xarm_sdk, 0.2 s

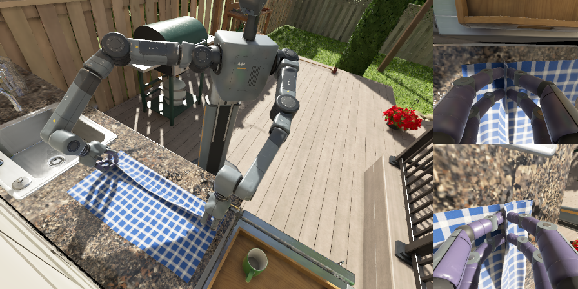R 271 -685 37, -35 36 -87, -61 61 50, 0, tips 22 -9 177, 22 11 177, -22 10 177, -22 -8 176. L 668 -267 35, 12 -12 -99, 69 -70 17, 1, tips 22 9 177, 22 -11 177, -22 -9 177, -22 10 177. Camera 1010 -460 864, -66 28 -69, 26 96 14
right.set_servo_cartesian([270.7, -685.1, 36.9, 150.1, 0.2, -135.1])
right.set_gripper_position(2)
right.move_thumb(22.3, -8.7, 176.6)
right.move_index(22.1, 10.9, 177.5)
right.move_middle(-22.1, 10.1, 177.3)
right.move_ring(-22.1, -8.3, 176.2)
left.set_servo_cartesian([668.4, -267.3, 34.5, 170.3, -0.1, 44.4])
left.set_gripper_position(6)
left.move_thumb(22.0, 8.8, 177.0)
left.move_index(22.1, -11.5, 177.4)
left.move_middle(-22.1, -9.1, 176.8)
left.move_ring(-22.1, 10.3, 176.8)

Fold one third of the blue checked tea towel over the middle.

right.set_servo_cartesian([273.5, -687.9, 38.1, 150.2, 0.2, -135.2])
right.set_gripper_position(44)
right.move_thumb(22.3, -18.8, 175.1)
right.move_index(22.1, 16.4, 175.0)
right.move_middle(-22.1, 17.1, 174.8)
right.move_ring(-22.1, -16.8, 174.7)
left.set_servo_cartesian([671.8, -270.7, 35.9, 169.4, -0.2, 44.4])
left.set_gripper_position(43)
left.move_thumb(22.0, 18.3, 175.5)
left.move_index(22.1, -16.9, 174.9)
left.move_middle(-22.1, -16.6, 174.8)
left.move_ring(-22.1, 17.4, 174.8)
